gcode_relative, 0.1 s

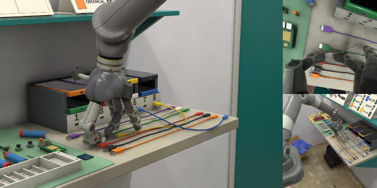R 618 397 13, 18 0 -98, 26 -96 5, 24, tips 0 -25 158, 30 107 170, 0 22 161, -30 114 166. Camera -204 1060 352, 70 -68 -22, -70 -72 -1

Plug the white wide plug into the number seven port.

G91 G1 X0.0 Y0.0 Z0.0 A0.0 B0.0 C0.0 S25.9
M100 (index) 0.0 3.5 -3.1
M100 (ring) 0.0 1.5 -1.4
